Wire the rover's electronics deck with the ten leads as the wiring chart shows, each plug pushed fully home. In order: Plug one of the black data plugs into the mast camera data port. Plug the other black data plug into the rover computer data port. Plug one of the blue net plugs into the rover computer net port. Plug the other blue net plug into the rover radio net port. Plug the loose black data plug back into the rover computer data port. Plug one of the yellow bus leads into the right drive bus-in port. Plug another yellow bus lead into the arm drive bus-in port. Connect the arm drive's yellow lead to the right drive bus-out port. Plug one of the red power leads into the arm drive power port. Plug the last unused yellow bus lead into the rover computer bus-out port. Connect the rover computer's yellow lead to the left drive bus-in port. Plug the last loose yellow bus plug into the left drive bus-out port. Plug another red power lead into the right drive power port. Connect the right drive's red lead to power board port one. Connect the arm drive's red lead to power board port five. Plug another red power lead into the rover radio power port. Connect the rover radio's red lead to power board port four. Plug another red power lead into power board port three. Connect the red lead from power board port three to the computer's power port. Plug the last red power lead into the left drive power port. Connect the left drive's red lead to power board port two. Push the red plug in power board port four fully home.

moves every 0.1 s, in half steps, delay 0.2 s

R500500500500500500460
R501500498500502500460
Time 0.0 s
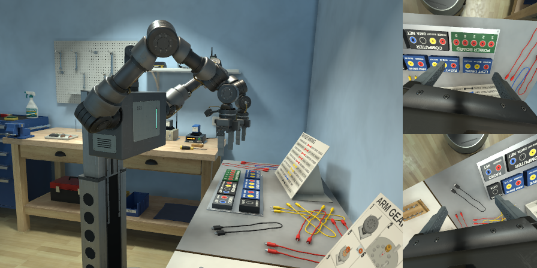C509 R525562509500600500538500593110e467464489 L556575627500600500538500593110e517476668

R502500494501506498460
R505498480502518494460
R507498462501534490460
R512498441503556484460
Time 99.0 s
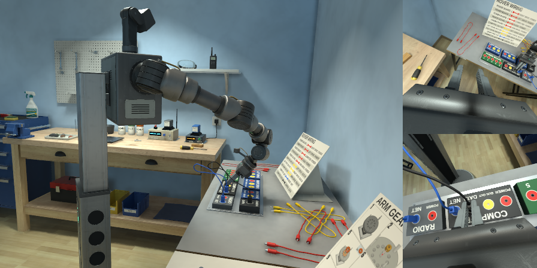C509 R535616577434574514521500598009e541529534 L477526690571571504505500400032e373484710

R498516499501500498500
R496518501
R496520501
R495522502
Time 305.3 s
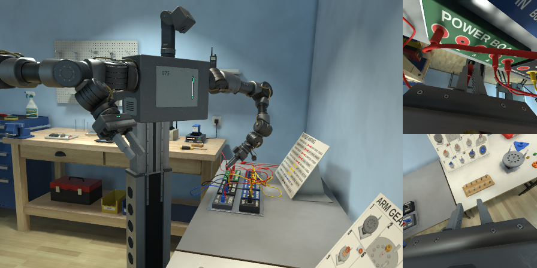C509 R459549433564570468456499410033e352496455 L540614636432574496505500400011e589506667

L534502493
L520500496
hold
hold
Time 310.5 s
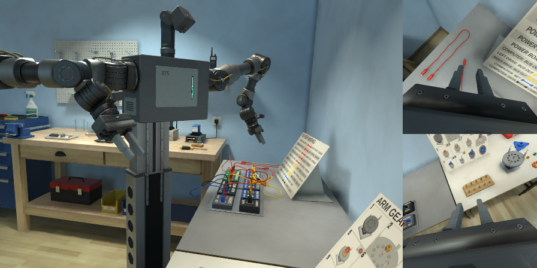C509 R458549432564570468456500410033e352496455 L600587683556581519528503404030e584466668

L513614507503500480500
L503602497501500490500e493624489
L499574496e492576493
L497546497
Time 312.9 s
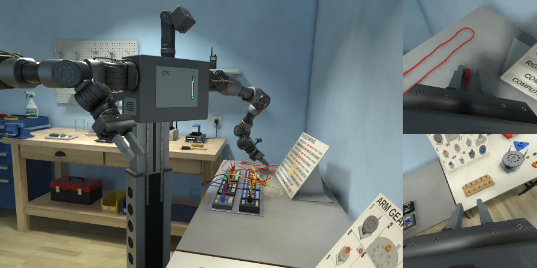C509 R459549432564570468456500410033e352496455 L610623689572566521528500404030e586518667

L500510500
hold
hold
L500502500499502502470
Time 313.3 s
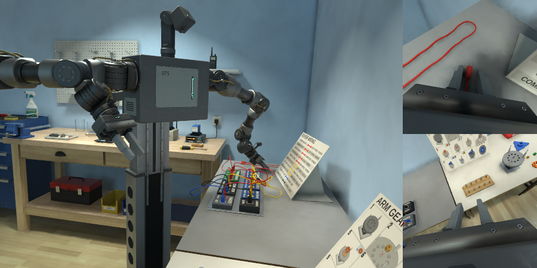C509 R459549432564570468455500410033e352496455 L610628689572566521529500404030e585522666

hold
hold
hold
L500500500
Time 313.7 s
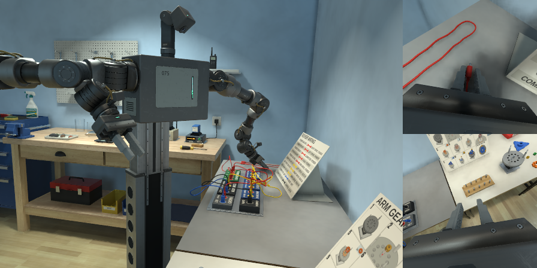C509 R458549432564570468456500410033e352496455 L610628689572567521528500404012e585522666

L500486500
L501468498
L501436498
L499416496499500502500
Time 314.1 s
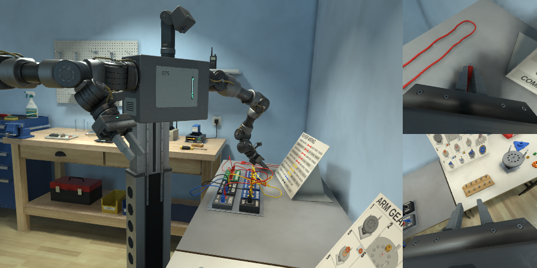C509 R459549432564570468455500410033e352496455 L610628689571567521528500404011e585521667

L494414487500500513500
L486428472498502525500
L474434448496504543500
L462430427493504557500
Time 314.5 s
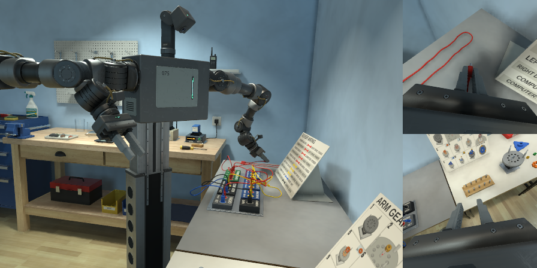C509 R459549432564570468455500410033e352496455 L609614688569569521528501404011e587508669

L440430405490506571500
L416432388489506579500
L401442383489508579500
L394450380491508575500
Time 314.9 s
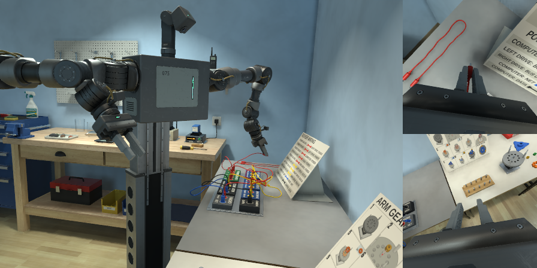C509 R459549432564570468455499410033e352496455 L603602675544588516524506403011e586477669

L391470381491506569500
L385486379491506562500
L381496380490506558500
L376500381490506554500
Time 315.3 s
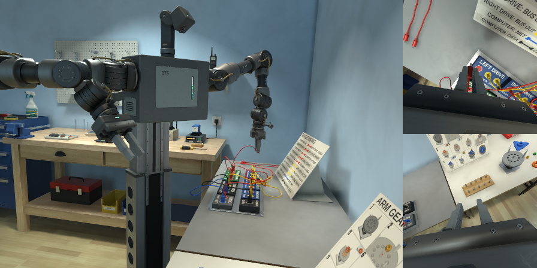C509 R459549432564570468455500410033e352496455 L581592650494600508515508401011e586464664

L373506384491504550500
L374514388492504548500
L380518390490504545500
L390522392489504543500
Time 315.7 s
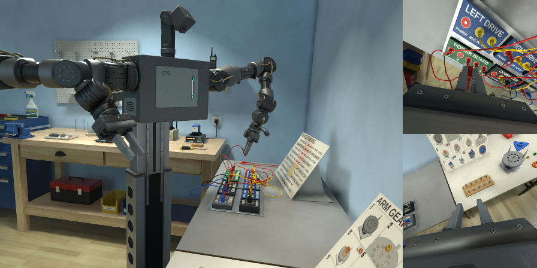C509 R459549432564570468455500410033e352496454 L561592630465594503509506401011e591475663

L402536398491502537500
L418552412492502529500
L445574438495502520500
L468590465496502511500
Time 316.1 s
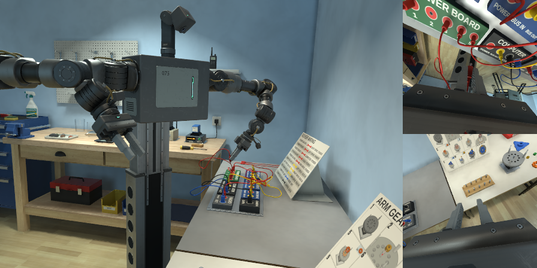C509 R459549432564570468456500410033e352496455 L540596610441581498506502400011e593508661

L491586484
L508562494
L529532495
L543510492
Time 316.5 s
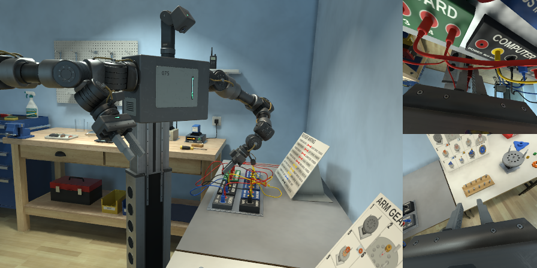C509 R459549432564570468456500410033e352496455 L532612601433574497504500400011e589531656

L542500489
L530498492
L514498496
hold
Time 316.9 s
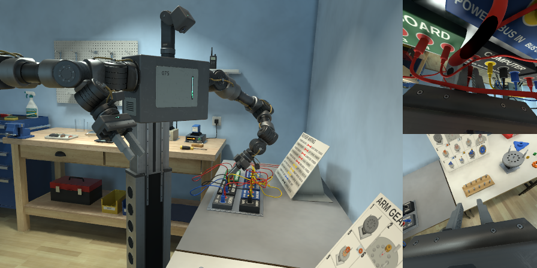C509 R459549432564570468455500410033e352496455 L538615600433574497505500400011e589533654

hold
hold
hold
hold
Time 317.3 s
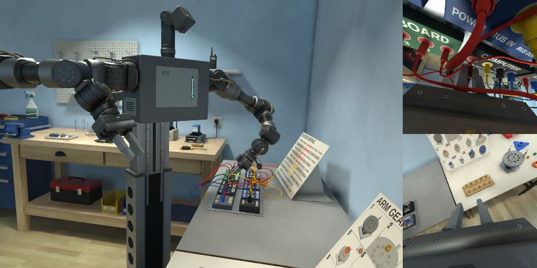C509 R459549432564570468455500410033e352496455 L540615599433575497504500400011e590533654

L502500501
hold
L502498501
hold
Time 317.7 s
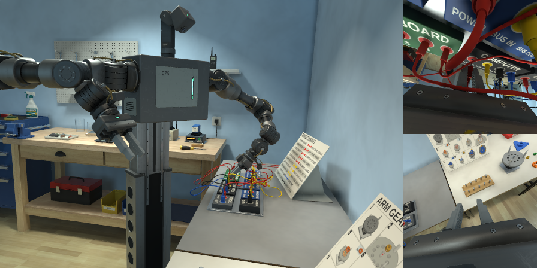C509 R459549432564570468455500410033e352496455 L540615599433574497505500400011e590532654

hold
hold
hold
hold
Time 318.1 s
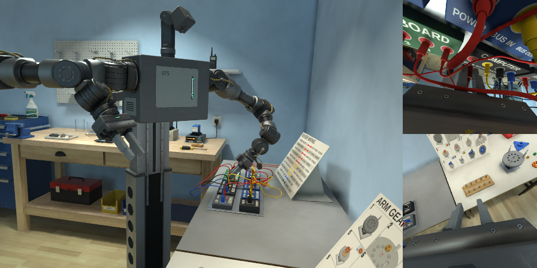C509 R459549432564570468455500410033e352496455 L540615599433575497505500400011e590532654

hold
hold
L500502500500498500500
L499506497
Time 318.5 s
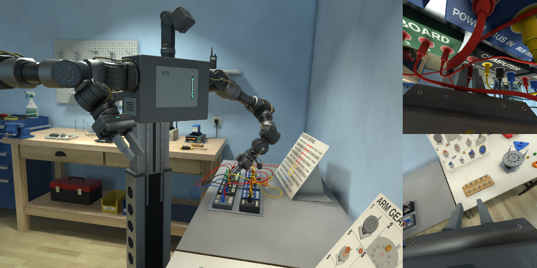C509 R459549432564570468455500410033e352496455 L540615599433575497505500400011e590532654

L499510496502498501500
L499512496
L501512498
L500512500
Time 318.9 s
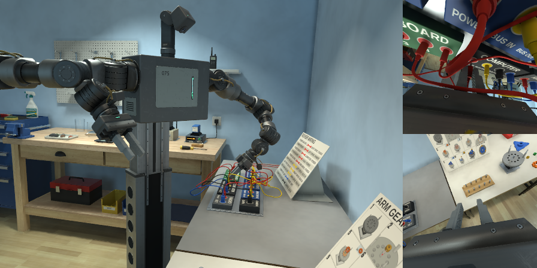C509 R459549432564570468455500410033e352496455 L540616599433574496506500400011e590533653

L499512502
L500512500
L498512499
L498514499
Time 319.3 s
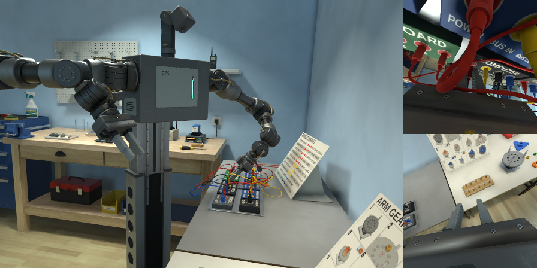C509 R459549432564570468455500410033e352496455 L540618598433574496506500400011e589535653

L498518499
L497520501
L498520499
L500500500
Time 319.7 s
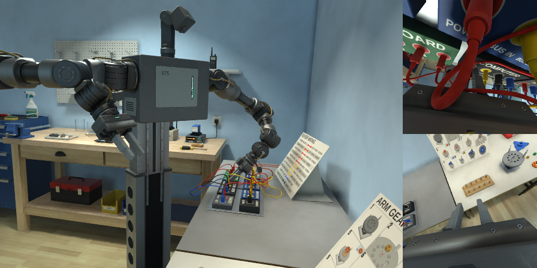C509 R458549432564570468455500410033e352496455 L540620598433574497506501400011e589536652

hold
hold
hold
hold
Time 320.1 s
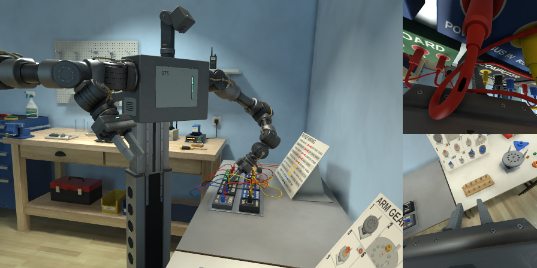C509 R458549432564570468455500410033e352496455 L540620598433574497506500400011e589536652

hold
L500500500500500500517
hold
L497500501
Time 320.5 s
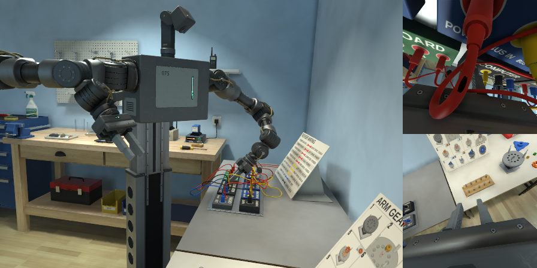C509 R459549432564570468455500410033e352496455 L540620598433574497506500400011e589536652

hold
hold
L500500500
L502498501
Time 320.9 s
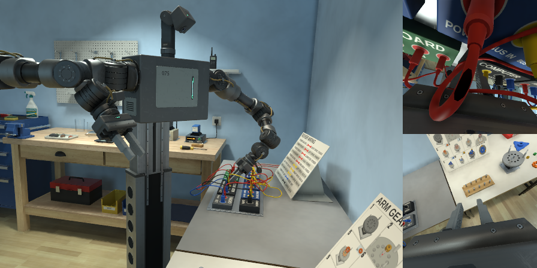C509 R459549432564570468455500410033e352496455 L540620599433574497506500400028e589536652

L504490499
L508478501
L516450502
L525426502
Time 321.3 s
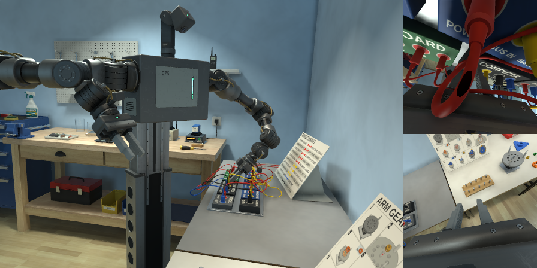C509 R459549432564570468455500410033e352496455 L540620599433574497506500400028e589536652

L527416501
L522422499500500500500
L512434502
L506442506
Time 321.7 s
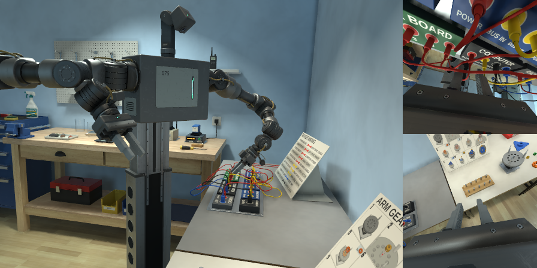C509 R459549432564570468455500410033e352496455 L544608599433575496506500400028e592527654

L504434525498502499500
L509418546499506497500
L518416581499508496500
L526428609500510494500
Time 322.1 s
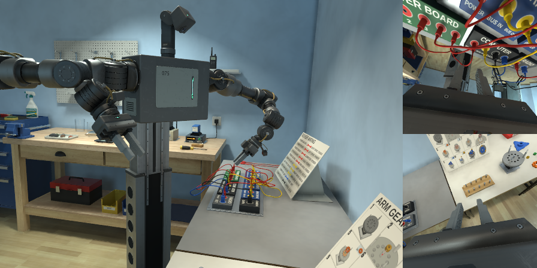C509 R459549432564570468455500410033e352496455 L546595600434575496506500400028e594516657

L532450632500508494500
L537466642498510495500
L541480650498508495500
L541486656499510496500
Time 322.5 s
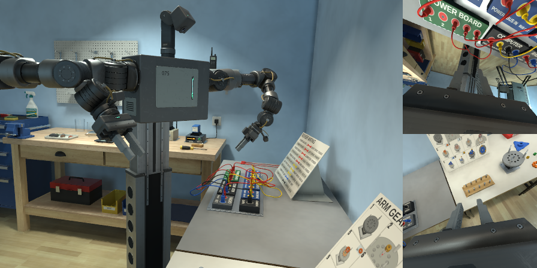C509 R459549432564570468456500410033e352496455 L551582619437578500500500400028e592483663

L541492654500510494500
L541496650500510494500
L539502649500508494500
L536506650500510494500
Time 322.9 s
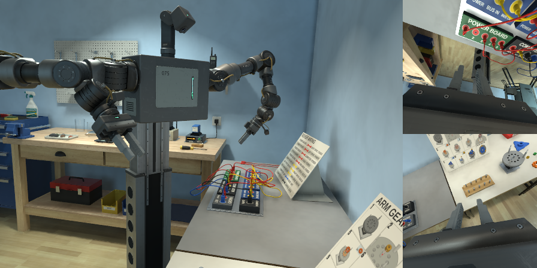C509 R459549432564570468456500410033e352496455 L559579651440580503493499400028e586461662

L532514651500510494500
L531522653500510494500
L533532649502510494500
L537540642502510494500
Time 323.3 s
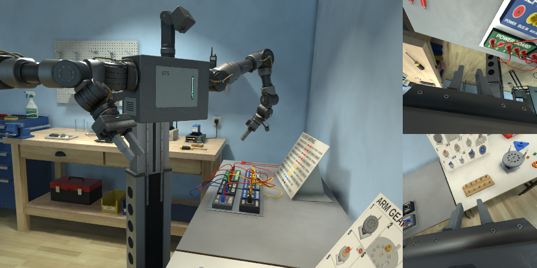C509 R459549432564570468456500410033e352496455 L565579676443582506488498401028e586460662

L538556634500512494500
L534570620500510494500
L525590585501508496500
L517606548501506496500
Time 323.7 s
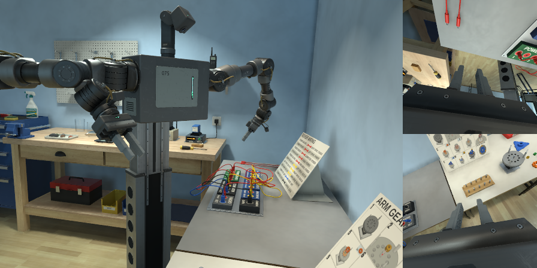C509 R459549432564570468456500410033e352496455 L572587704446584509481499402028e588473666

L507608517
L502594507
L498566499
L499536497
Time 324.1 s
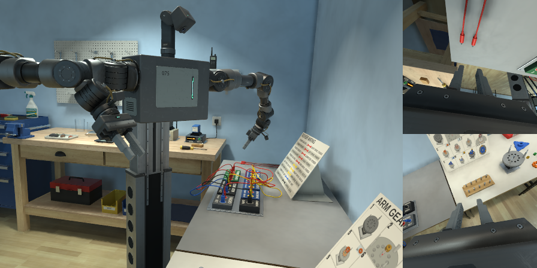C509 R459549432564570468456500410033e352496455 L575604717448585511477499403028e589494668

L499514497
hold
hold
hold
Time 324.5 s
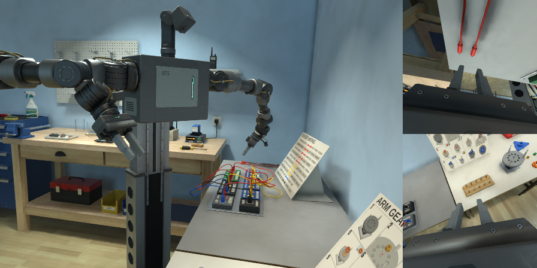C509 R459549432564570468455500410033e352496455 L575613717449585512477500403028e588503668

L501510496
L500522494502498501500
L500540494
L501552498
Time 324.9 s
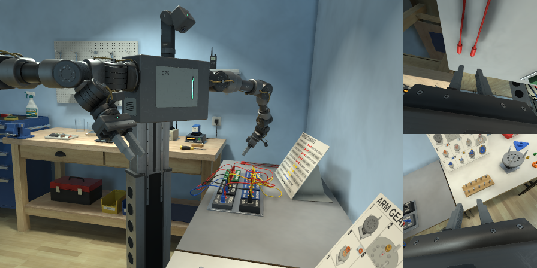C509 R459549432564570468455500410033e352496455 L575614716449585512477500403028e588503668

L502558501
L502552501
L500540500
L498524499
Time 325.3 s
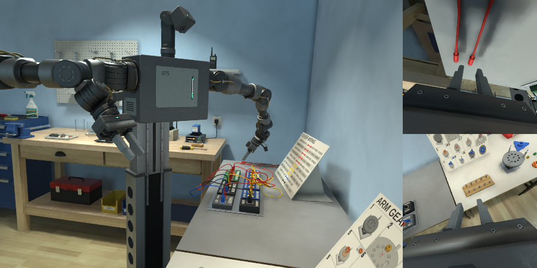C509 R459549432564570468456500410033e352496455 L575624716448585512478500402028e587515668

L498512499
hold
hold
hold
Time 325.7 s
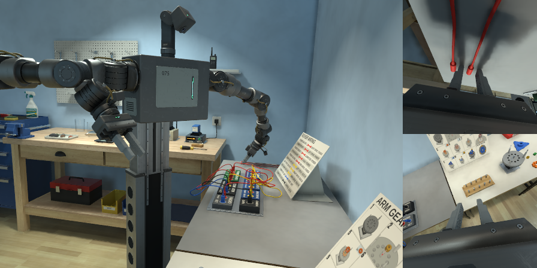C509 R459549432564570468455500410033e352496455 L575628716448585512478500402028e586519667

L500500500500500500472
hold
hold
hold
hold
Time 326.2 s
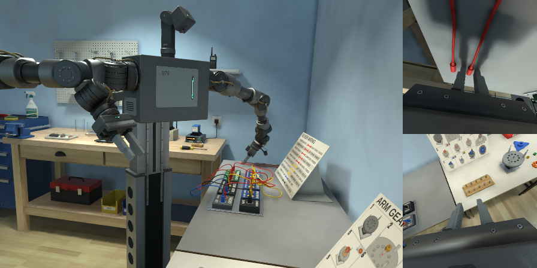C509 R459549432564570468455500410033e352496455 L575628716448585512478500402012e586519667

hold
L500492500
L501480498
L503454499
L504426499500498500500
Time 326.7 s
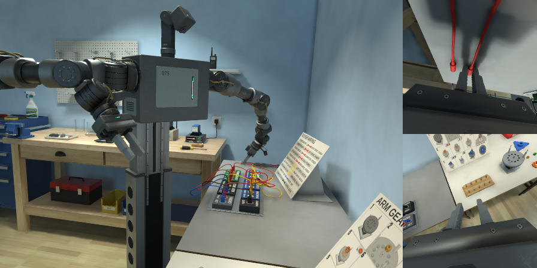C509 R459549432564570468455500410033e352496455 L575628716448585512478500402011e586519667

L502410501502496501500
L498410499502494501500
L495408496504488499500
L497390490506482500500
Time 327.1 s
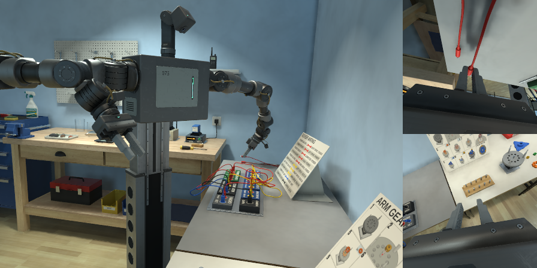C509 R459549432564570468455500410033e352496455 L576612716448585512480502402011e589502668

L496370482515464501500e491378501
L498356470523440500500
L496362456534418501500
L494384443540404506500
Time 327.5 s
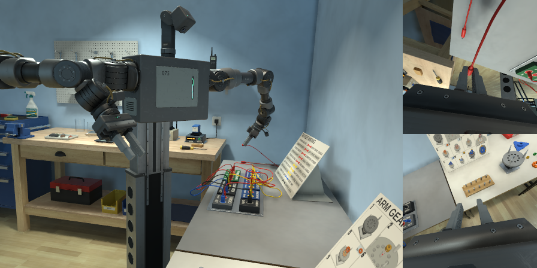C509 R459549432564570468455499410033e352496455 L575593713447584510495508400011e589486668

L494414432544400509500
L496436427547400512500
L495454422548400515500
L492468421548400519500
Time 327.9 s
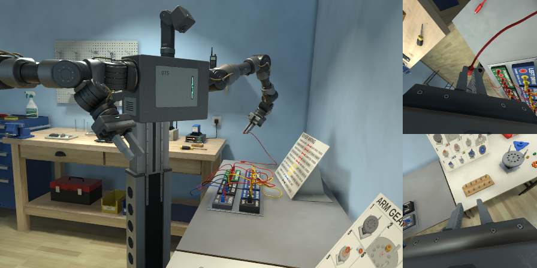C509 R458549432564570468455500410033e352496455 L574572703443582498551534421011e584466668

L492478421550402522500
L492486419552406527500
L497492416553408529500
L497498416554410534500
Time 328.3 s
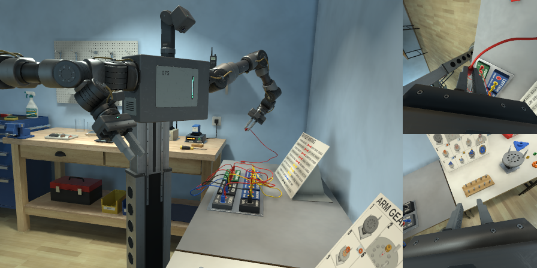C509 R459549432564570468455500410033e352496455 L573566688439578486579559481011e579461670

L497506418554412534500
L494512420554414538500
L492516421556416541500
L493522423559416544500
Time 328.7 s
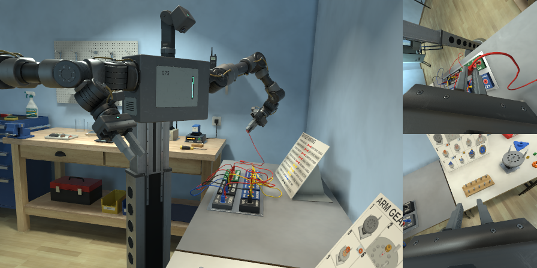C509 R459549432564570468456500410033e352496455 L572566670434570473550568554011e577466675

L495528424560420546500
L496538427561422551500
L496554433560426553500
L498572444560430553500
